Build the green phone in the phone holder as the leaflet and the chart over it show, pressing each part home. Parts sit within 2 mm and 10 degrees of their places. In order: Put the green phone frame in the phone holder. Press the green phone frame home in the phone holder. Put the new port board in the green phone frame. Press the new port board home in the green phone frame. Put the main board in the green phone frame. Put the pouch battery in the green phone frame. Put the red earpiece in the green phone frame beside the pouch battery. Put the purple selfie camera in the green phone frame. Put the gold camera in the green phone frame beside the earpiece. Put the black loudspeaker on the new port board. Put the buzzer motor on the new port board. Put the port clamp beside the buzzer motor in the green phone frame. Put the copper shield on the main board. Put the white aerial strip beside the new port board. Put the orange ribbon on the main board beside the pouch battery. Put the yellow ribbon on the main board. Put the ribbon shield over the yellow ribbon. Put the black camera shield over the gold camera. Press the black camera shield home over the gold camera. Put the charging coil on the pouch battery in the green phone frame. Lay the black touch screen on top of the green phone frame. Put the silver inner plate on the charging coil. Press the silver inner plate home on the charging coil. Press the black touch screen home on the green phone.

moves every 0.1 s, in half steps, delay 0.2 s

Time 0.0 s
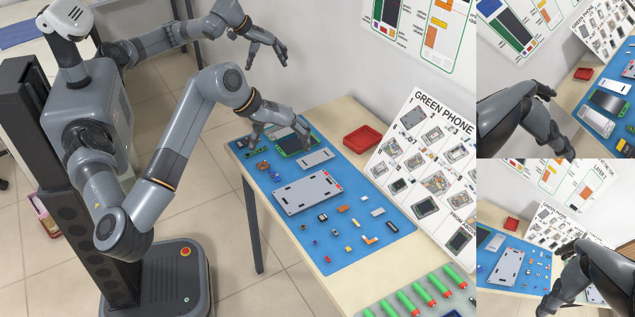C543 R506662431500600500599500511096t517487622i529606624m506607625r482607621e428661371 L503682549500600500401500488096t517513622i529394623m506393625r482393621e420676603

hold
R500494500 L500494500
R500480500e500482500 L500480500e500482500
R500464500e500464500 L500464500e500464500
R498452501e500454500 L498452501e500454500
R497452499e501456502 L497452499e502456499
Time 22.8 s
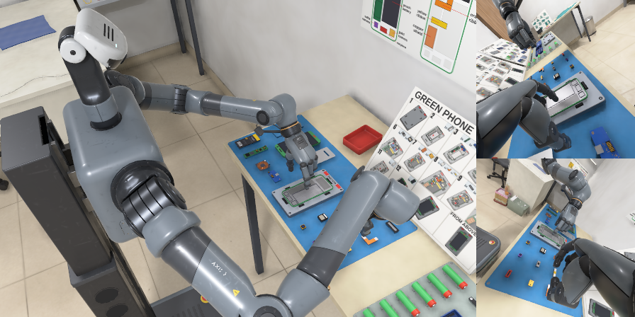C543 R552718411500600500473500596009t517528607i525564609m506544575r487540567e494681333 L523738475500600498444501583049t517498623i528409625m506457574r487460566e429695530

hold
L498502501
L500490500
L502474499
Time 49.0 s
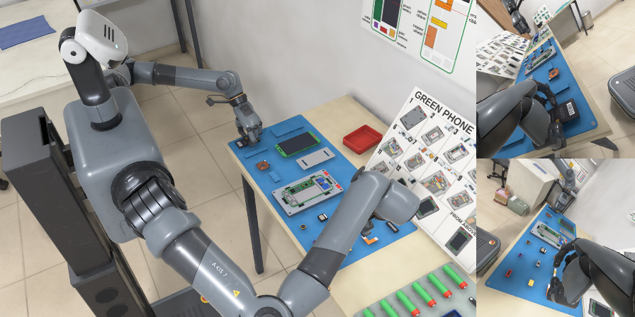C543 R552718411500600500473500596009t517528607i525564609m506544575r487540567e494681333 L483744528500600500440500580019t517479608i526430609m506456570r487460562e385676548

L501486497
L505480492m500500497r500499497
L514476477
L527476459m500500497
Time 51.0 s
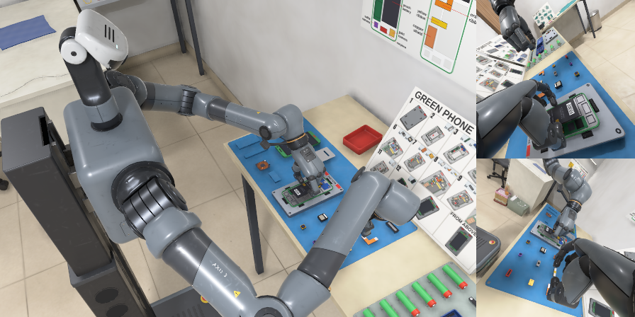C543 R552718411500600500473500596009t517528607i525564609m506544575r487540567e494681333 L528738462499600501440499580020t517479608i526430609m506455564r487458557e437695526

hold
hold
L498500501
hold
hold
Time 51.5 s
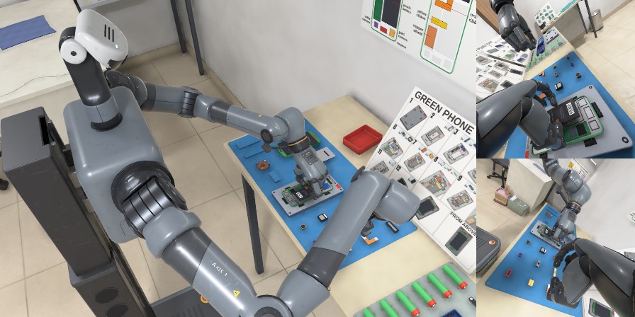C543 R552718411500600501473500596009t517528607i525564609m506544575r487540567e494681333 L528739461500600500439500579020t517479608i526430609m506455564r487458557e438695525

L500500500
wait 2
L500504500501504502500
L500508500505506504500
L500508500
L500506500
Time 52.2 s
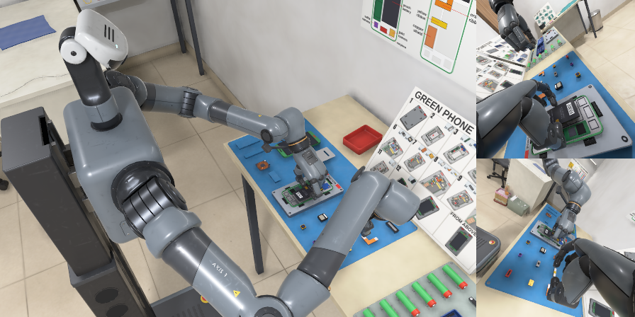C543 R552718411500600501473500596009t517528607i525564609m506544575r487540567e494681333 L528739461499600501440499580020t517479608i526430609m506455564r487458557e438695525

L498506501
L498504501
hold
hold
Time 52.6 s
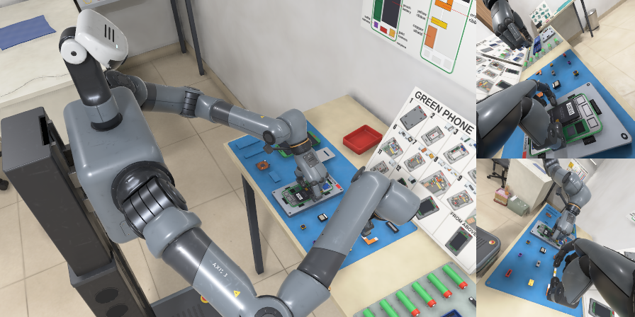C543 R552718411500600501473500596009t517528607i525564609m506544575r487540567e494681333 L528741461498600502441497581020t517479608i526430609m506455564r487458557e439695524

Lt500497499i500505499r500499500
Lt500499500i500502500r500499500
Lt500501500i500499500r500501500
Lt500502500i500498500r500501500
Lt500503500i500497500
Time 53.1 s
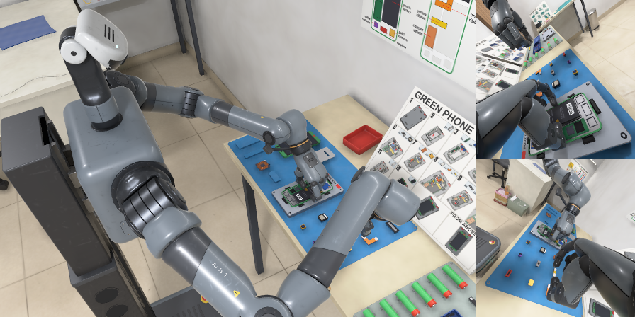C543 R552718411500600501473500596009t517528607i525564609m506544575r487540567e494681333 L528741461498600502441497581020t517479608i526430610m506455564r486457556e439695524

Lt500501500m500501505r500501504
Lm500502507r500502506
Lm500501508r500502506
Lm500500506r500500506
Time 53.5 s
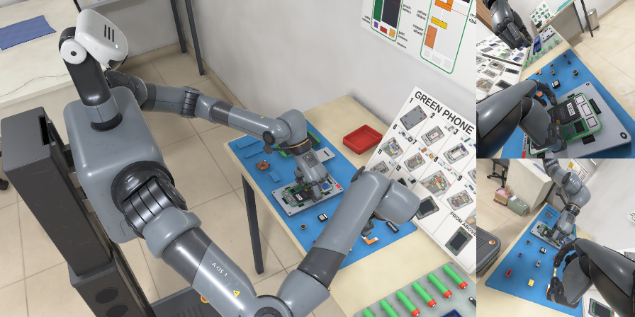C543 R552718411500600501473500596009t517528607i525564609m506544575r487540567e494681333 L528741461498600502441497581023t517481608i526427610m506455565r487459557e439695524

L500496500
L501492497m500500502
L507494489r500500501
L516498479m500500501
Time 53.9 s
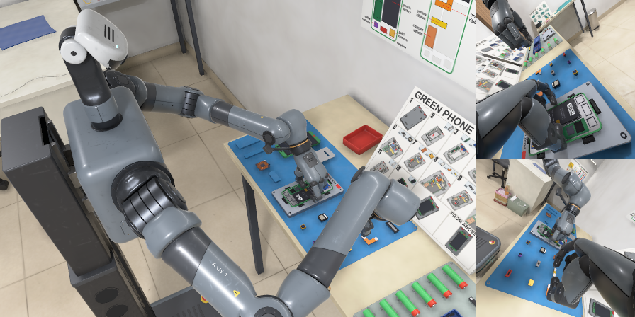C543 R552718411500600500473500596009t517528607i525564609m506544575r487540567e494681333 L528741461498600502441497581022t517481608i526427610m506456573r487460565e439695524

L520500474r500500501
L519500477
L511504487
L502508496
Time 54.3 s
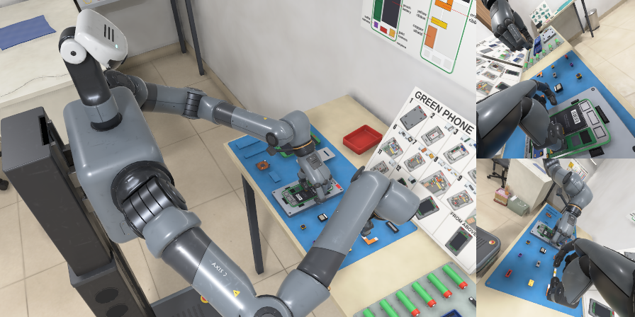C543 R552718411500600500473500596009t517528607i525564609m506544575r487540567e494681333 L531740457498600502441497581022t517481608i526427610m506456575r487460566e442695521

L499510498
L500510500
L500508500
L500504500
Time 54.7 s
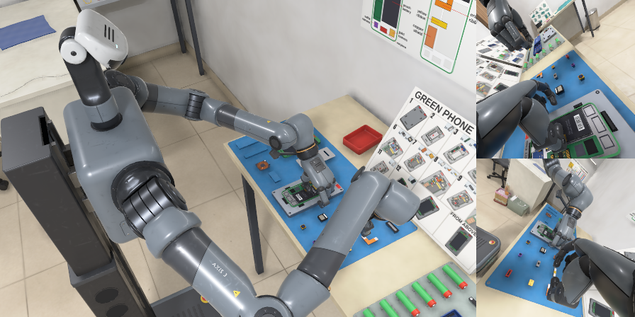C543 R552718411500600500473500596009t517528607i525564609m506544575r487540567e494681333 L532742455498600502441497581022t517481608i526427610m506456575r487460567e444695519

L500494500
L500484500
L500480500
L497482499
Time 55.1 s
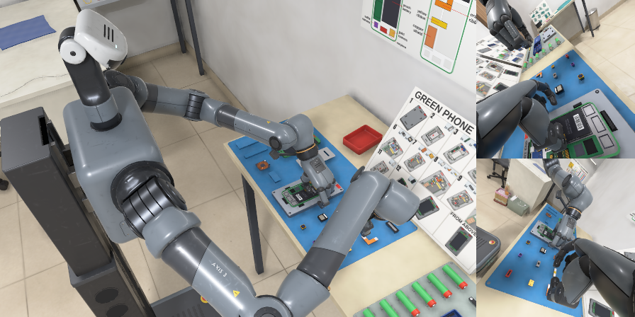C543 R552718411500600500473500596009t517528607i525564609m506544575r487540567e494681333 L532742455498600503441497581022t517480608i526427610m506456575r487460567e444695519

hold
L500496500
hold
hold
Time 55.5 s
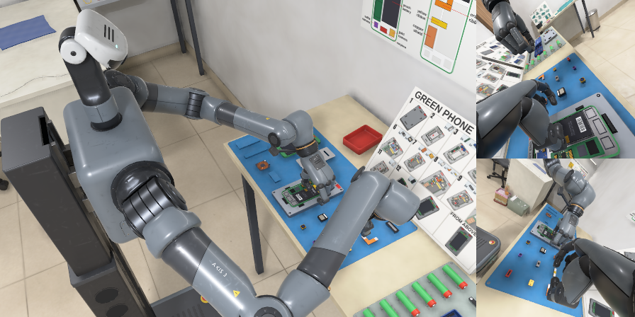C543 R552718411500600501473500596009t517528607i525564609m506544575r487540567e494681333 L532738455498600502441497581022t517481608i526427610m506456575r487460567e444694520

R496504498500510500500t500503500i500498500 L498488515
R490510494500522500500t500502500 L494474534500502500500
R482516492500536500500t501508497i500493497m500500498r500500498 L488464563499504498500
R475522489500548500500t500503500i500497500m500500501r500500499 L485460588497504499500
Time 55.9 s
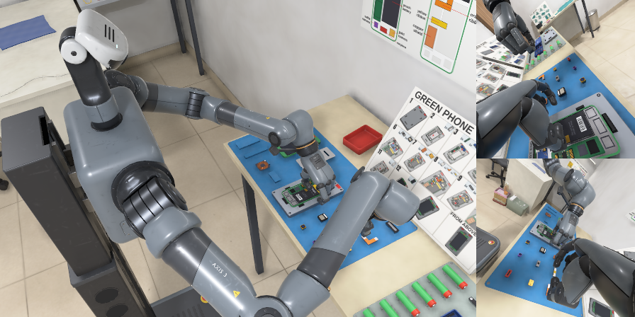C543 R552718411500600501476499597008t517529607i525563609m506544575r487540567e493681332 L532737456498600502441497581022t517481608i526427610m506456575r487460567e444694521

R471526487500560500500t500504498i499495498m500500499r500500499 L480468612498504501500
R470530485500566500500t499497502i500501502m500500501r500500501 L480476623500506500500
R471530487500568500500t500501500i500498500m500500499 L480480626500506500500
R471530487500568500500t500499502i500502502m500500501 L480480626497504499500e457470542
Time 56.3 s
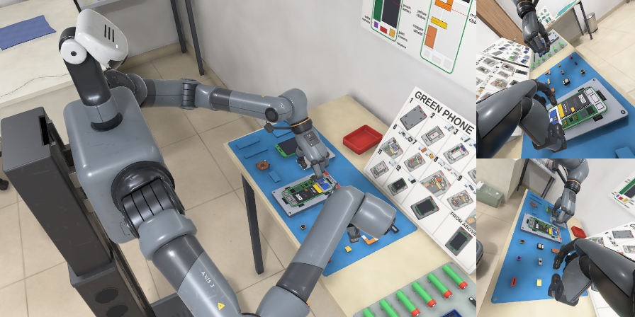C543 R547724408500600500517500599000t518535606i525557607m506544574r487540566e479681321 L529729477499600501444498583022t517481608i526427610m506456575r487460567e435688533

R470532488501568502500 L482482615498504501500
R470532488501568502500 L487484599500504500500
R474532488500570500500i500501500 L489490567500504500500
R477534486500570500500 L493496539
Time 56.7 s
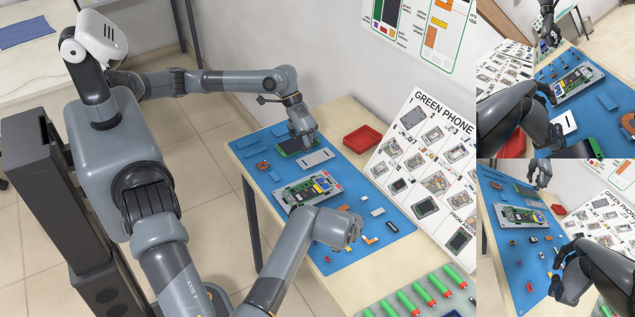C543 R541730406499600500557500582001t517534608i525559609m506544575r487540567e470683317 L525725500500600500447500585022t517481608i526427610m506456575r487460567e428684539

R481532488498562501500 L499500517
R483530491498552501500 L500500504
R491522496498538501500
R493516497498526501500
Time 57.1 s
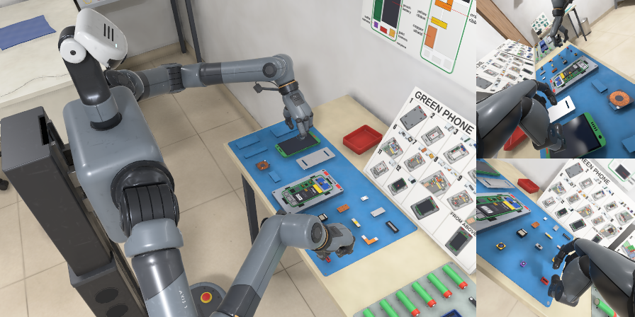C543 R536737403499600501589500545002t518533608i525560609m506544575r487540567e458695320 L524724510500600500448500586022t517481608i526427610m506456575r487460567e426682541

R497508499
R499506498
L500500500
hold
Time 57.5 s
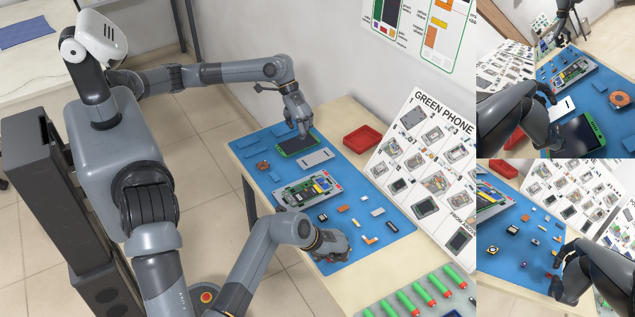C543 R534740402499600501597501526002t518533608i525560609m506544575r487540567e455701324 L524724510500600500448500586022t517481608i526427610m506456575r487460567e426682541

hold
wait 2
R501508502
R501514502
R500514500
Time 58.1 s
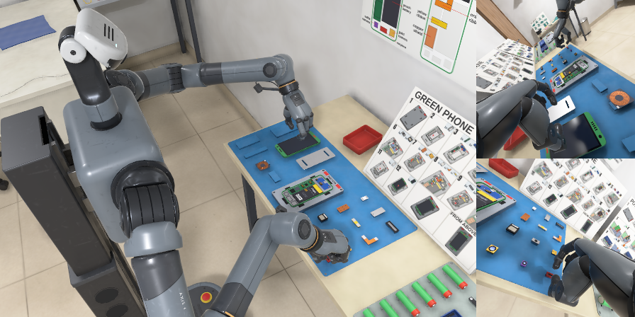C543 R535741402499600500597501526002t518533608i525560609m506544575r487540567e455701324 L524724510500600500448500586022t517481608i526427610m506456575r487460567e426682541

R500512500
R498508501
R500504500
R500502500
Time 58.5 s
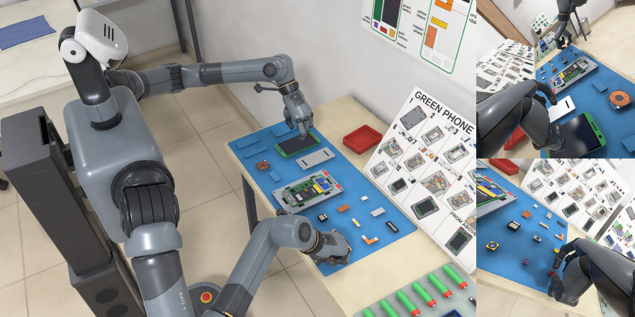C543 R535744402499600500596501526002t518533608i525560609m506544575r487540567e454702325 L524724510500600500448500586022t517481608i526427610m506456575r487460567e426682541

R500500500499502498500
R500500500
R500500500500500500500
hold
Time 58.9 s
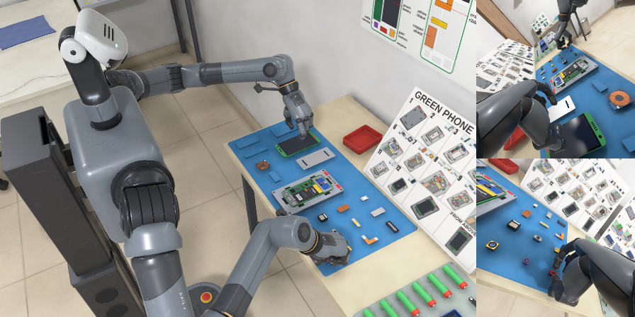C543 R535744402500600500597500525002t518533608i525560609m506544575r487540567e454702325 L524724510500600500448500586022t517481608i526427610m506456575r487460567e426682541

hold
Rt500503500i500497500
Rt500506500i500495500
Ri500495500
Rt500504500i500495500
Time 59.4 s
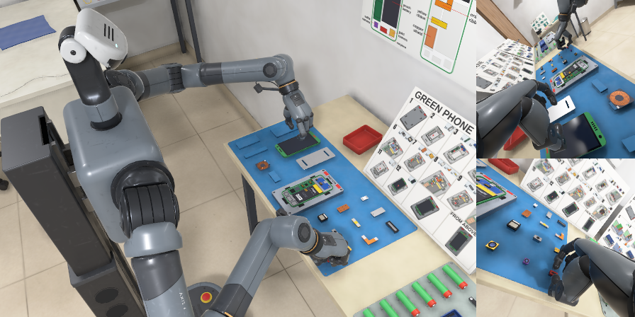C543 R535744402500600500597500526000t518535608i525558609m506544575r487540567e454702325 L524724510500600500448500586022t517481608i526427610m506456575r487460567e426682541

Rt500500499i500498499
Rt501503497i500496497m500500497r500500498
Rr500500497
Rt501505497i500495497m500500497
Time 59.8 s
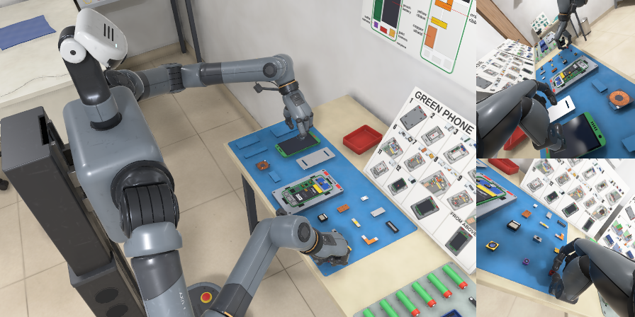C543 R535744403500600500597500526000t517537609i525556610m506544575r487540567e454702325 L524724510500600500448500586022t517481608i526427610m506456575r487460567e426682541

Rm500500497r500500497
Rt501505498m500500497r500500497
Rm500500497r500500497
R500494500
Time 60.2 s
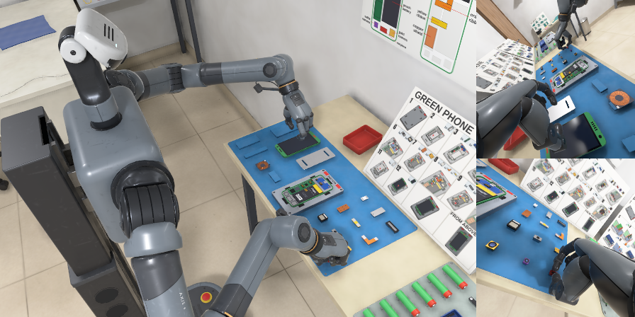C543 R535744402500600500597500526000t517536608i525555609m506544571r487540563e454702325 L524724510500600500448500586022t517481608i526427610m506456575r487460567e426682541

R498488501m500500497r500501498
R494478510
R489472528
R477472560m500501498r500501498
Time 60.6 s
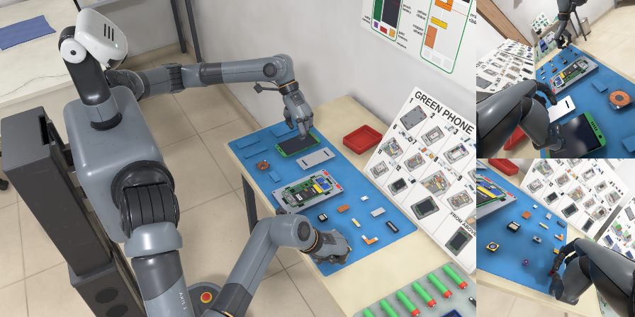C543 R534742403500600500597500526000t517536608i525555609m506544567r487541560e454702325 L524724510500600500448500586022t517481608i526427610m506456575r487460567e426682541

R466480588
R458488609
R454494618
R452498622e544542593
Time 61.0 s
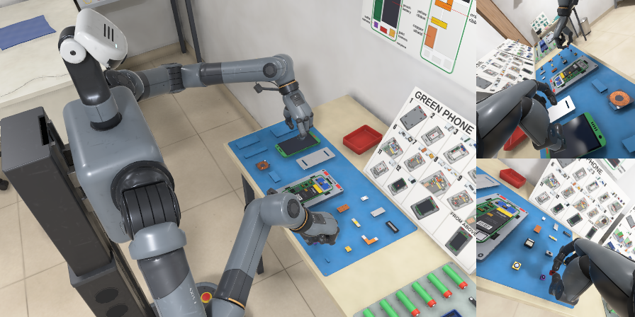C543 R529737417500600500597500526000t517536608i525555609m506545565r487542558e459707331 L524724510500600500448500586022t517481608i526427610m506456575r487460567e426682541

R452500619501500502500e539536598
R458502609e529528592
R464504591e518520580
R474508562e508512553
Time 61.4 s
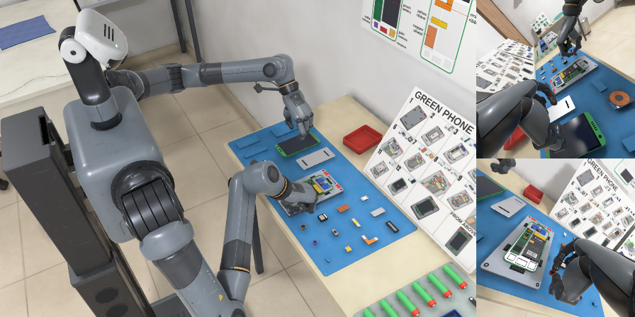C543 R519737443500600499597500525000t517536608i525555609m506545565r487542558e469716351 L524724510500600500448500586022t517481608i526427610m506456575r487460567e426682541

R484510535
R495508515
R499504503
hold
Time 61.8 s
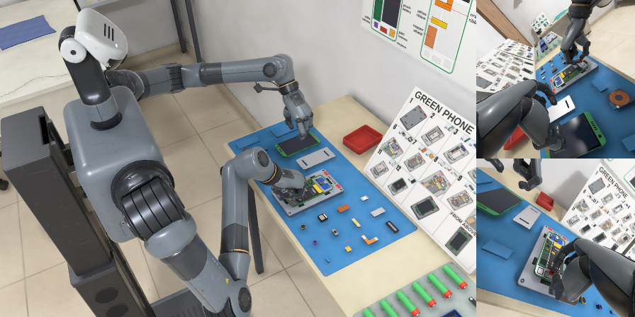C543 R514739455500600499597500526000t517536608i525555609m506545565r487542558e471719364 L524724510500600500448500586022t517481608i526427610m506456575r487460567e426682541

R500500500
hold
R500500500
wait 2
R500506500497498499500
R498510501495498499500
R499510503495500499500
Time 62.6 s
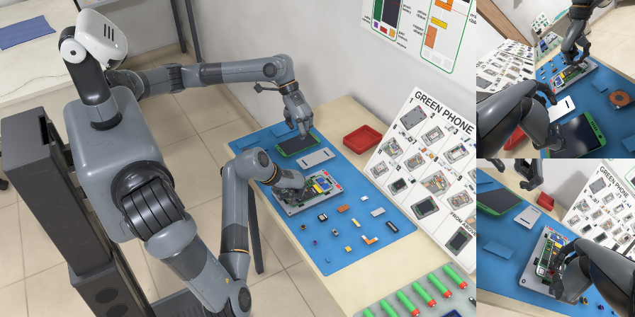C543 R514739455500600500597500526000t517536608i525555609m506545565r487542558e471719364 L524724510500600500448500586022t517481608i526427610m506456575r487460567e426682541

R501508502
R500506500
R499504498
hold
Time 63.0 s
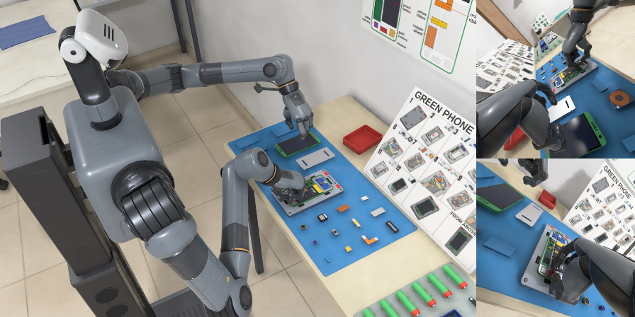C543 R514741455500600496597501526000t517536608i525555609m506545565r487542558e471719365 L524724510500600500448500586022t517481608i526427610m506456575r487460567e426682541

hold
hold
Rt501502499i500498499
Rt500500499i500499500
Rt500499500i500501500
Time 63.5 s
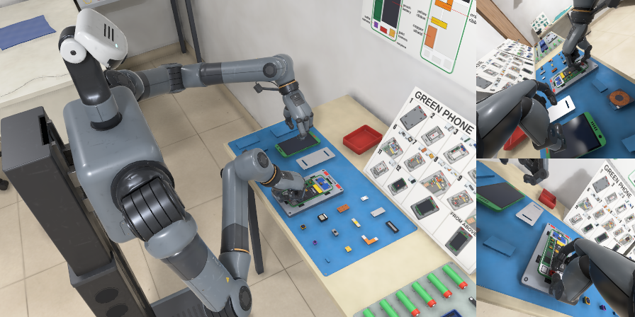C543 R514742455500600496597501526000t517536608i525555609m506545565r487542558e471719365 L524724510500600500448500586022t517481608i526427610m506456575r487460567e426682541

Rt500498500i500502500
Rt500497500i500503500
Rt500499500m500499504r500499504
Rm500499507r500498506
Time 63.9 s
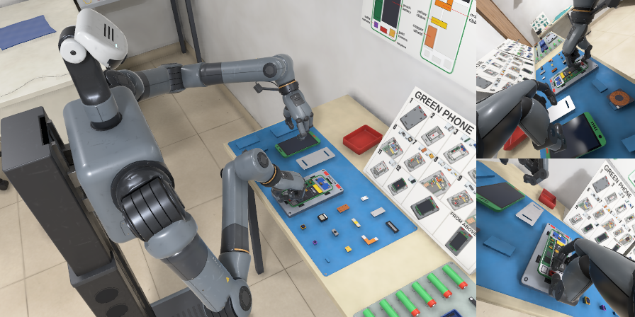C543 R514742455500600496597501526000t517535608i525557609m506545565r487542558e471719365 L524724510500600500448500586022t517481608i526427610m506456575r487460567e426682541

Rm500499507r500498506
Rm500500505r500499505
Rm500500503r500500503
R500496500m500500502
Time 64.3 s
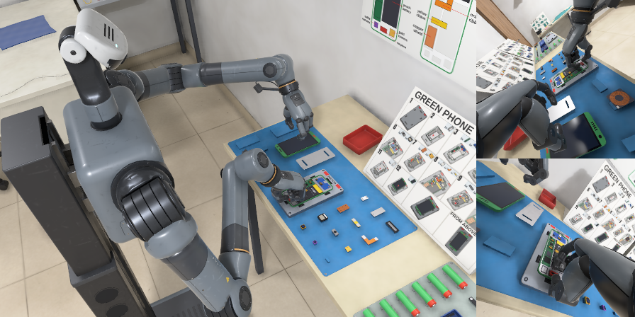C543 R514742455500600496597501526000t517534608i525558609m506544572r487540564e471719365 L524724510500600500448500586022t517481608i526427610m506456575r487460567e426682541

R500490500r500500501
R494488494
R485494483
R484502481
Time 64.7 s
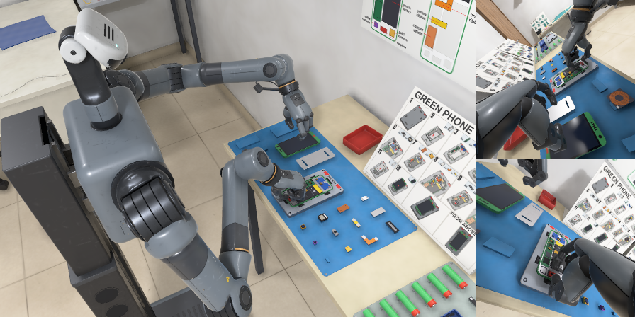C543 R514740455500600497597500526000t517534608i525558609m506544574r487540566e472719365 L524724510500600500448500586022t517481608i526427610m506456575r487460567e426682541

R491506489
R499508498
R501510502
R500508500
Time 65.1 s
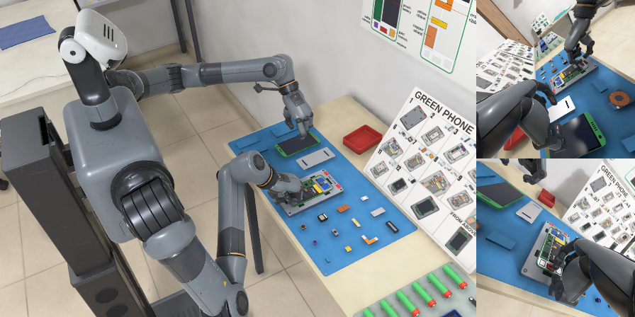C543 R512741452500600497597500526000t517534608i525558609m506544575r487540566e470719362 L524724510500600500448500586022t517481608i526427610m506456575r487460567e426682541

R499506498
R499498498i500501500
R500488500
R500480500
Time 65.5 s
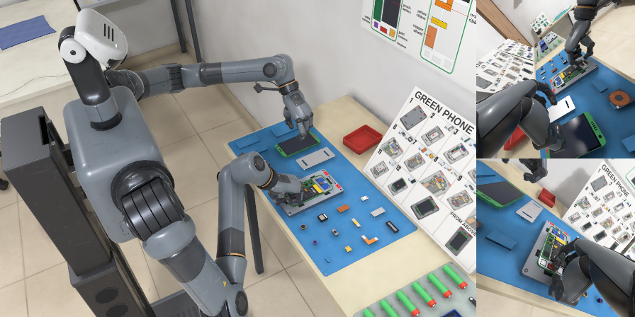C543 R512742452501600497597500526000t517534608i525558609m506544575r487540566e469719362 L524724510500600500448500586022t517481608i526427610m506456575r487460567e426682541

R500480500
R500486500
hold
hold
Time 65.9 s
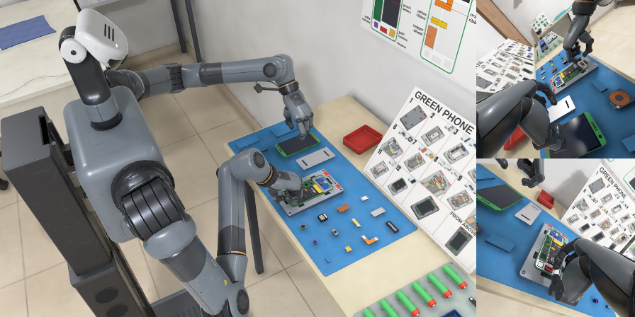C543 R512738452500600497597500526000t517534608i525559609m506544575r487540566e470719363 L524724510500600500448500586022t517481608i526427610m506456575r487460567e426682541

hold
R505494485t500498500i500501500
R515488466502498499500
R528488437i500501500e496484439
R539492414e490474417
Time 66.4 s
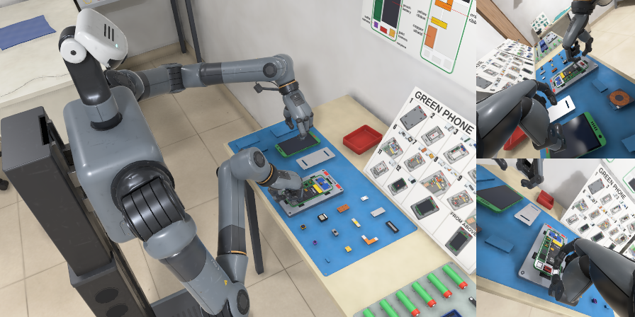C543 R512737451500600496597501526001t517534608i525559609m506544575r487540566e470719362 L524724510500600500448500586022t517481608i526427610m506456575r487460567e426682541

R548496397503498501500e478466404
R548500392
R541510401503498501500
R535520418
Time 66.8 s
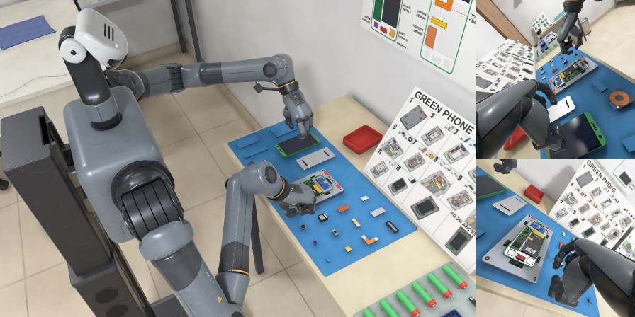C543 R521736431500600499596500528003t517533608i525560609m506544575r487540566e465712341 L524724510500600500448500586022t517481608i526427610m506456575r487460567e426682541

R525526448
R512524474
R504514491
R501506497500498500500
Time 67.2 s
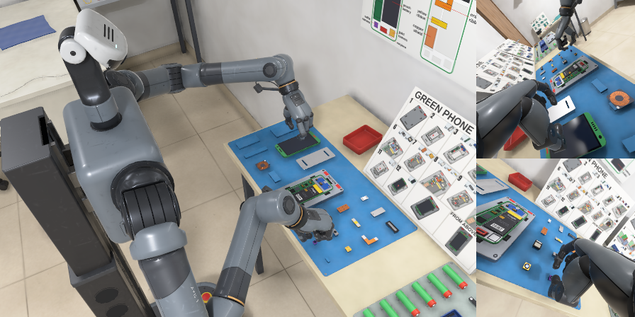C543 R527739417499600500596501529003t517533608i525560609m506544575r487540566e460707332 L524724510500600500448500586022t517481608i526427610m506456575r487460567e426682541

hold
hold
hold
hold
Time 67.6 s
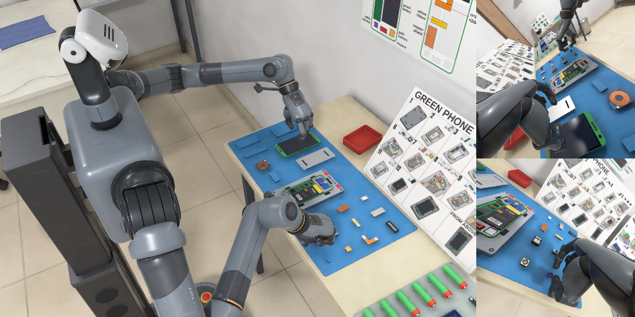C543 R528741416499600500596501529003t517533608i525560609m506544575r487540566e459706331 L524724510500600500448500586022t517481608i526427610m506456575r487460567e426682541

hold
R501506502500502500500
R500512500500504500500
R498512501500504500500
R498510501
R500506500499502498500
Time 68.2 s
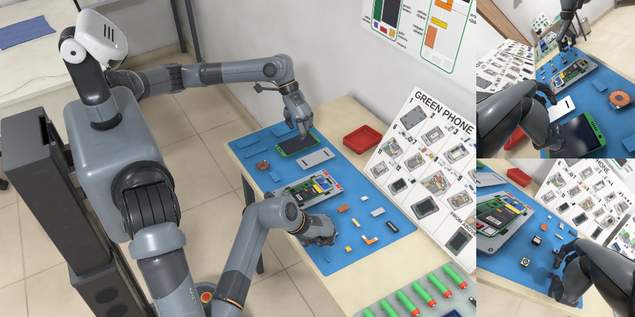C543 R528742416500600500596500528003t517533608i525560609m506544575r487540566e458707331 L524724510500600500448500586022t517481608i526427610m506456575r487460567e426682541

R500504500
R500502500500500500500
R500500500
hold
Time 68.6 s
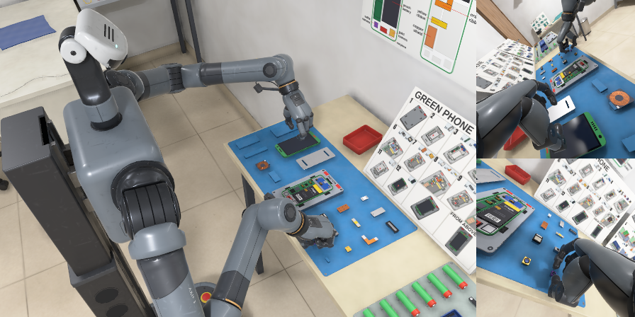C543 R528744416500600499596500527003t517533608i525560609m506544575r487540566e458708332 L524724510500600500448500586022t517481608i526427610m506456575r487460567e426682541

hold
Rt500506500i499495500
hold
Ri499495500
Rt500499499i500499499
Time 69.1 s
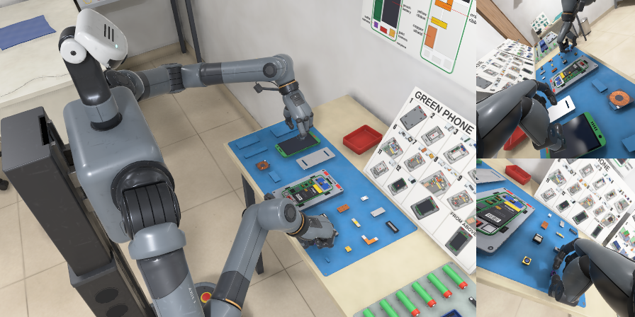C543 R528744416500600500596500527000t517535608i525557609m506544575r487540566e458708332 L524724510500600500448500586022t517481608i526427610m506456575r487460567e426682541

Rt501502498i500497498m500500499r500500499
Rt501503497i500496497m500500497r500500497
Rt501504498i500497498
Rm500500497r500500497
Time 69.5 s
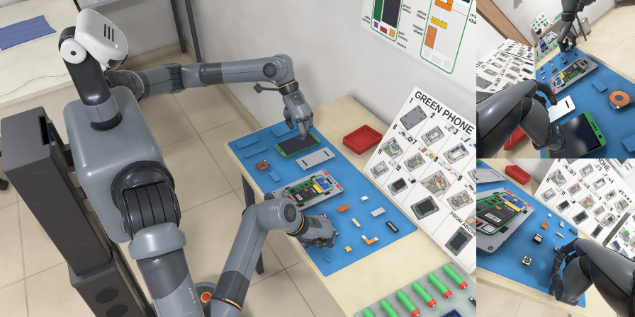C543 R528744416500600500596500527000t517536608i525556609m506544574r487540566e458708332 L524724510500600500448500586022t517481608i526427610m506456575r487460567e426682541

Rm500500497r500500497
Rm500500497r500500497
R500498500
R500492500m500500497r500501498
